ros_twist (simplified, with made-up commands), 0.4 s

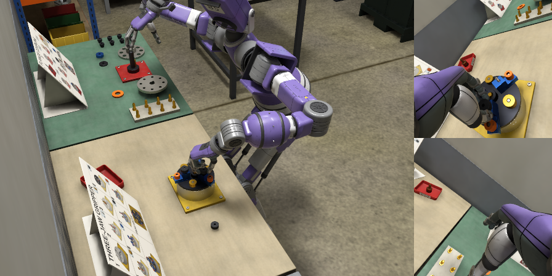R 421 -156 332, 0 0 -100, 100 0 0, 96, tips 15 -12 123, 21 106 124, 4 106 125, -13 107 122. L 426 392 120, 0 0 -100, -72 70 0, 17, tips 17 -31 124, 24 -64 125, 4 -62 125, -10 -41 57. Base. Camera 888 1447 1211, -32 -70 -64, -90 43 -2

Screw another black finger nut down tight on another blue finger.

right_twist: {linear: {x: 0.000, y: 0.000, z: 0.000}, angular: {x: 0.00, y: 0.00, z: 0.00}}
right_gripper: {position: 0.096}
right_thumb: {thumb_x: 0.000, thumb_y: 0.000, thumb_z: 0.000}
right_index: {index_x: 0.000, index_y: 0.000, index_z: 0.000}
right_middle: {middle_x: 0.000, middle_y: 0.000, middle_z: 0.000}
right_ring: {ring_x: 0.000, ring_y: 0.000, ring_z: 0.000}
left_twist: {linear: {x: 0.000, y: -0.001, z: 0.003}, angular: {x: 0.01, y: -0.01, z: -2.13}}
left_gripper: {position: 0.003}
left_thumb: {thumb_x: -0.005, thumb_y: -0.001, thumb_z: 0.000}
left_index: {index_x: 0.000, index_y: 0.000, index_z: 0.000}
left_middle: {middle_x: 0.000, middle_y: 0.000, middle_z: 0.000}
left_ring: {ring_x: -0.003, ring_y: -0.004, ring_z: -0.003}
cmd_vel: {linear: {x: 0.000, y: 0.000}, angular: {z: 0.000}}
